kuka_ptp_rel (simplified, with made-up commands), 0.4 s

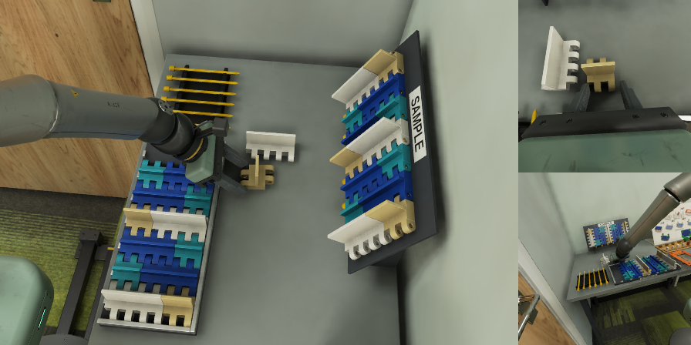R joints -48 31 6 108 -73 33 108, 479 405 843, 64 5 -76, 9 -100 0, 53. Torso joints 400. Base. Camera 570 -123 1695, -5 53 -84, 99 10 0

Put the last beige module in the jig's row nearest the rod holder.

PTP_REL {A1 4.45, A2 -1.63, A3 5.13, A4 -8.32, A5 19.37, A6 9.39, A7 -9.70}
